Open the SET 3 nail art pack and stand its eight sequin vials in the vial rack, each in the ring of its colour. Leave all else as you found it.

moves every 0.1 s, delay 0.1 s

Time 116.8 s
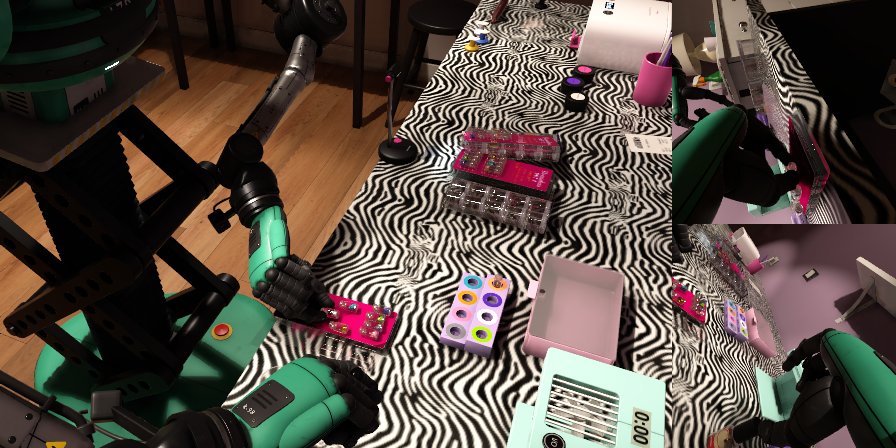C541 R503625324556582512553453571039t515509625i515584626m506543574r490540566l478540560e402547320 L495648380579554472533500594000t515463624i516442625m507456564r490459558l478459552e487604496

hold
hold
hold
hold
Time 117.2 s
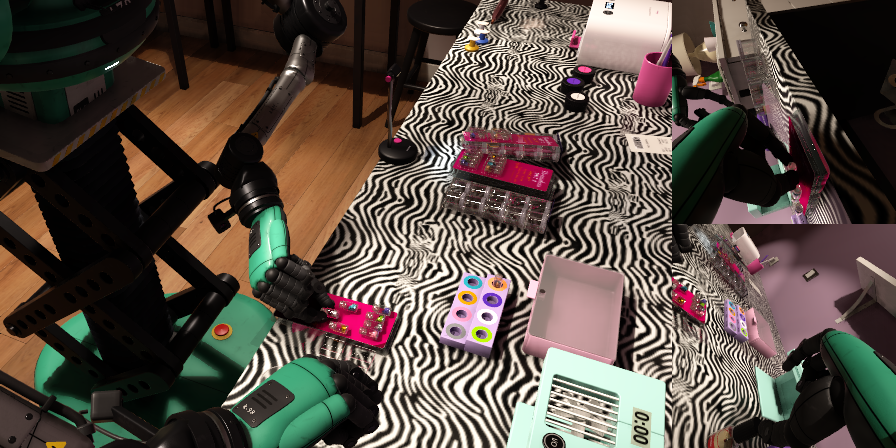C541 R503625324556582512553453571039t515509625i515584626m506543574r490540566l478540560e402547320 L495648380579554472533500594000t515463624i516442625m507456564r490459558l478459552e487604496

hold
hold
hold
hold
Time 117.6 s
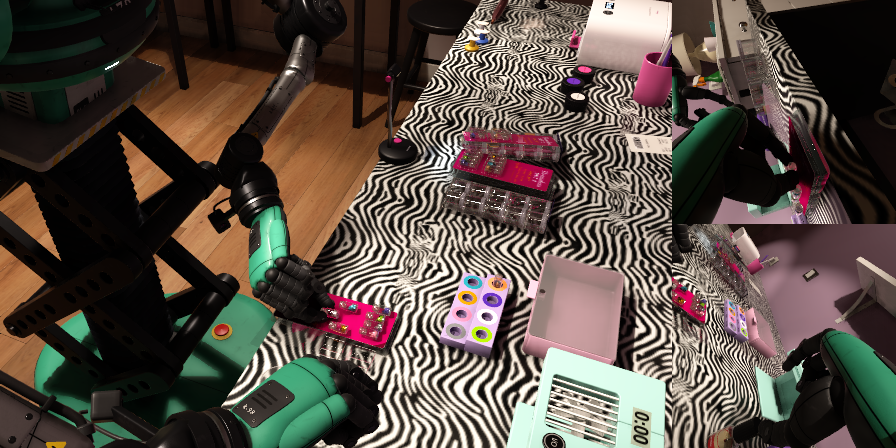C541 R503625324556582512553453571039t515509625i515584626m506543574r490540566l478540560e402547320 L495648380579554472533500594000t515463624i516442625m507456564r490459558l478459552e487604496

hold
hold
hold
hold
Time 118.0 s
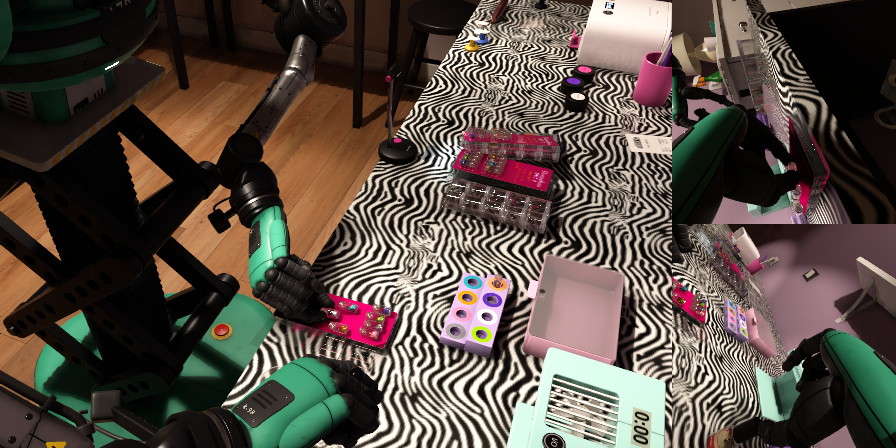C541 R503625324556582512553453571039t515509625i515584626m506543574r490540566l478540560e402547320 L495648380579554472533500594000t515463624i516442625m507456564r490459558l478459552e487604496

hold
hold
hold
hold
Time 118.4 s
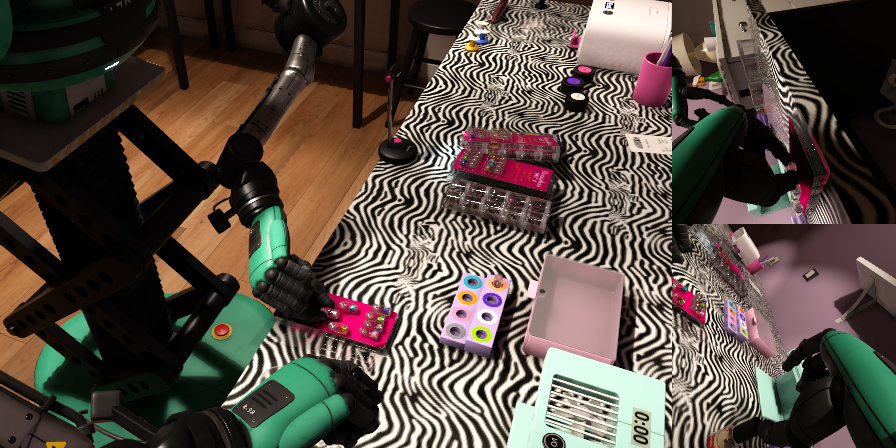C541 R503625324556582512553453571039t515509625i515584626m506543574r490540566l478540560e402547320 L495648380579554472533500594000t515463624i516442625m507456564r490459558l478459552e487604496

hold
hold
hold
hold
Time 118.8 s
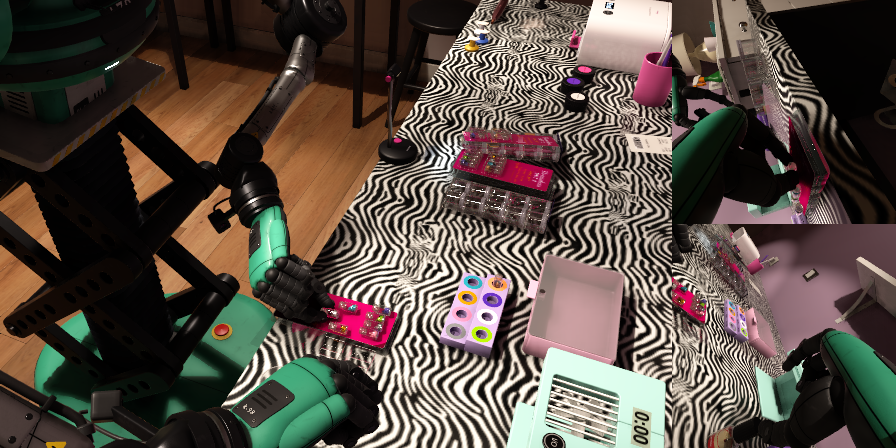C541 R503625324556582512553453571039t515509625i515584626m506543574r490540566l478540560e402547320 L495648380579554472533500594000t515463624i516442625m507456564r490459558l478459552e487604496

hold
hold
Lt502492498r500499499
hold
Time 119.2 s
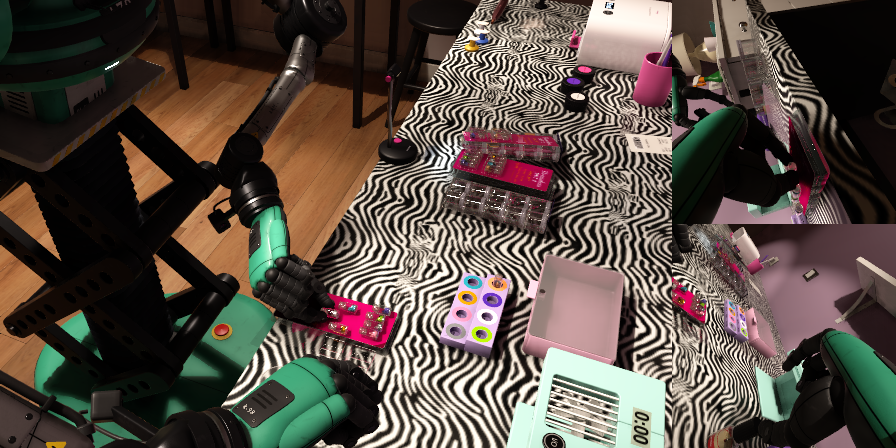C541 R503625324556582512553453571039t515509625i515584626m506543574r490540566l478540560e402547320 L495648380579554472533500594000t515463624i516442625m507456564r490458558l478459552e487604496

hold
L500498501
L500496501
L500494500
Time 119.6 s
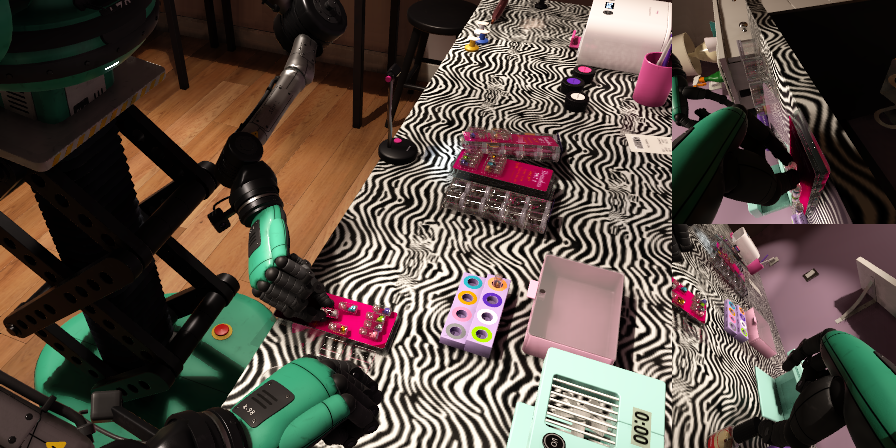C541 R503625324556582512553453571039t515509625i515584626m506543574r490540566l478540560e402547320 L494647380579554472533500594000t516463624i516442625m507456564r490458557l478459552e488604496

L500492500t500494498i500505499
L501488500498498502500t500496499i500503500m500500501r500500501l500500501
L502484500496495505500m500500502r500501502l501501502
L504486499494492508500i501505499m500500503
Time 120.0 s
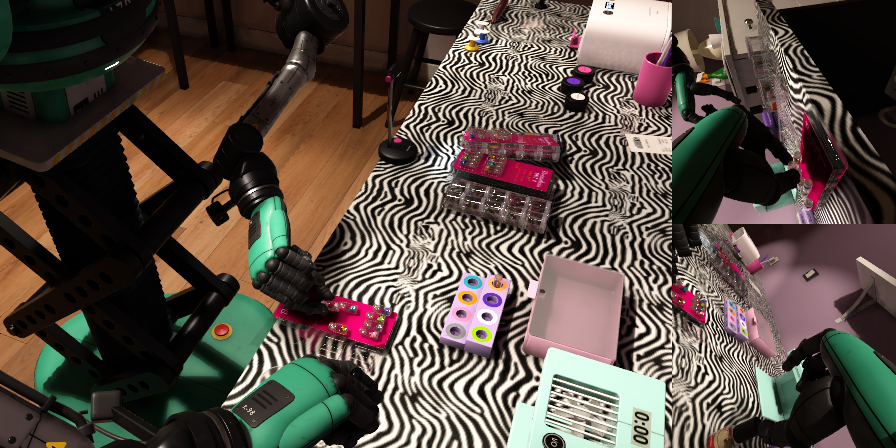C541 R503625324556582512553453571039t515509625i515584626m506543574r490540566l478540560e402547320 L495643380579555473531503595000t516463624i516441626m507456565r490458558l478459553e488603497

L507490499493489510500i501505498r500500502
L508492499492488511500e495505500
L510493499491488511500
L512493499491489511500
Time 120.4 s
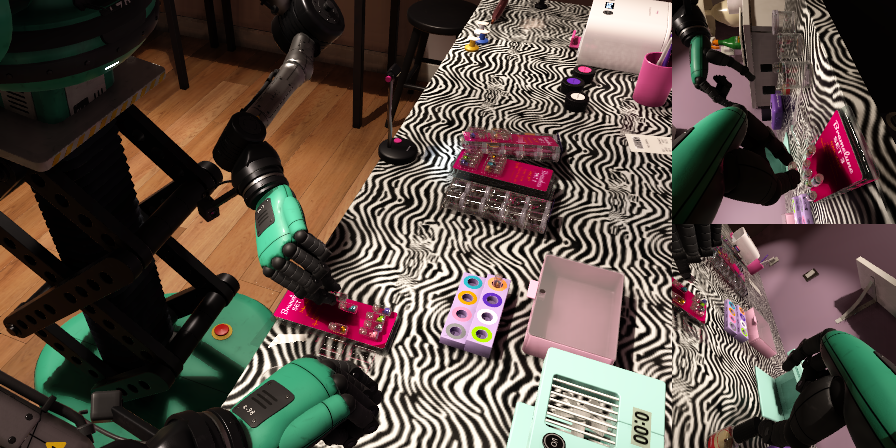C541 R503625324556582512553453571039t515509625i515584626m506543574r490540566l478540560e402547320 L498639380574564478515517597000t516463625i516442625m507456567r490458560l479460554e486605497

L514494499491489511500
L516494499491488511500
L517495499491488511500
L518496499491488510500
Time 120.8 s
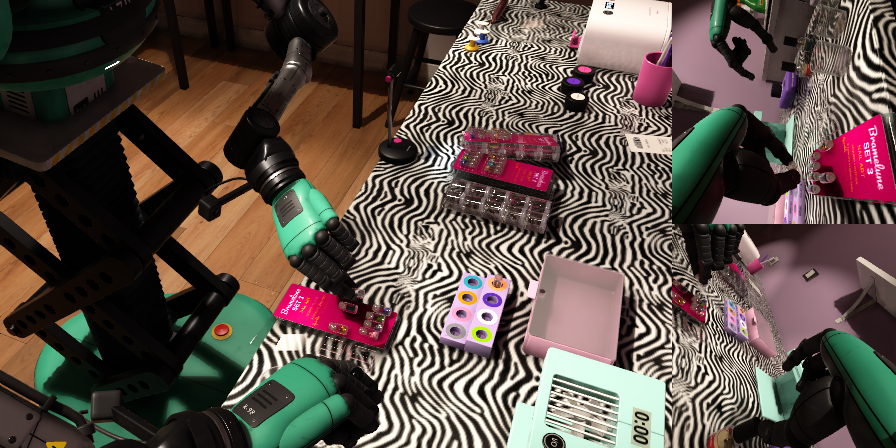C541 R503625324556582512553453571039t515509625i515584626m506543574r490540566l478540560e402547320 L504637380566573481494531595000t516463625i516442625m507456567r490458560l479460554e484608497

L518496499492488510500
L520495499492489511500t499496498m500501501l500500501
L521495499491489511500
L521496499491488511500e498502496
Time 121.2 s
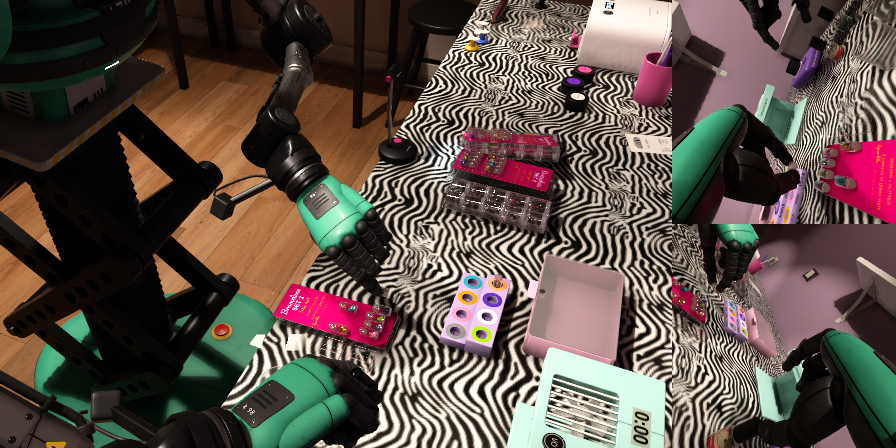C541 R503625324556582512553453571039t515509625i515584626m506543574r490540566l478540560e402547320 L511636380557580481473540588000t516463624i516442625m507456568r490458560l479460555e481610496

L521497500491488511500
L522497500491488511500
L522498500491489511500
L522498499492489510500
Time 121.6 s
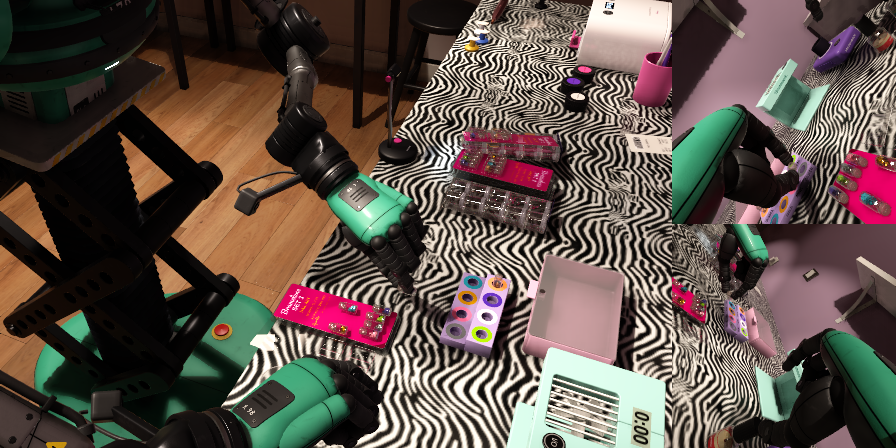C541 R503625324556582512553453571039t515509625i515584626m506543574r490540566l478540560e402547320 L521635380545587478449545574000t515463624i516442625m507457568r490458560l479460555e480611493

L521498498492488510500
L521498499491488511500
L521499500491488511500
L520500500491488511500
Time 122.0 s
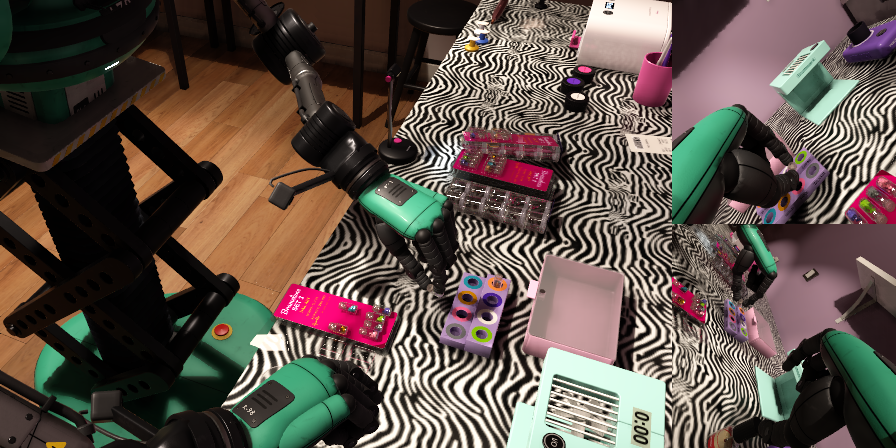C541 R503625324556582512553453571039t515509625i515584626m506543574r490540566l478540560e402547320 L530635379535590474431544558000t515463624i516442625m507457568r490458560l479460555e478612489

L519500500491489511500
L518500500492489511500
L517500499492488511500e500499490
L517501500491488510500
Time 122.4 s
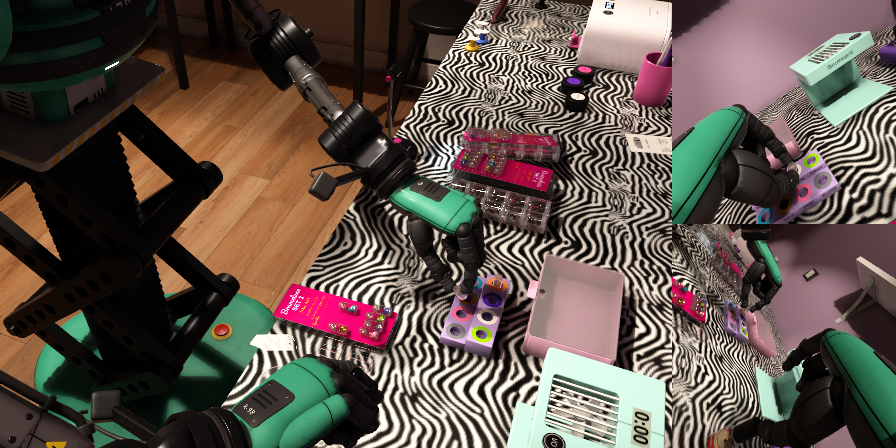C541 R503625324556582512553453571039t515509625i515584626m506543574r490540566l478540560e402547320 L537635379525591467416537539000t515463624i516442625m507457568r490458560l479460555e477612485

L516501500491488510500
L514501500491488511500
L512501500491488511500
L510503500492489511500
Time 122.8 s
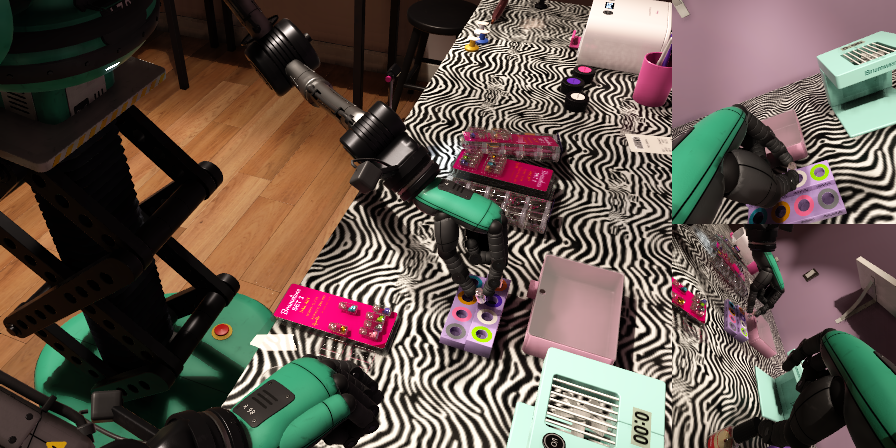C541 R503625324556582512553453571039t515509625i515584626m506543574r490540566l478540560e402547320 L543636378517589459406527519000t515463624i516442625m507457568r490458560l479460555e476612480

L508503500492489511500e501496493
L506503501491488511500e504495497
L505503501491488510500
L502505501493490509500
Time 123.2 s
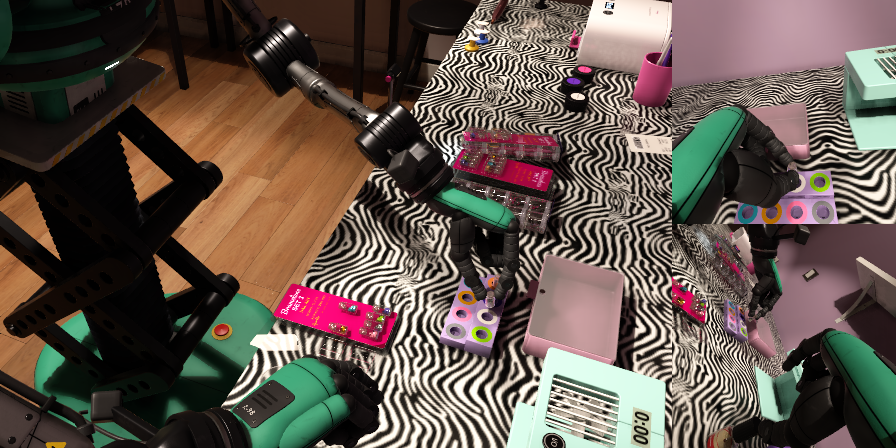C541 R503625324556582512553453571039t515509625i515584626m506543574r490540566l478540560e402547320 L546637378511586449401513500000t515463624i516442625m507457568r490458560l479460555e476611478

L500505501495493507500e501499499
L500505501497496504500
L501505501e506497503
hold
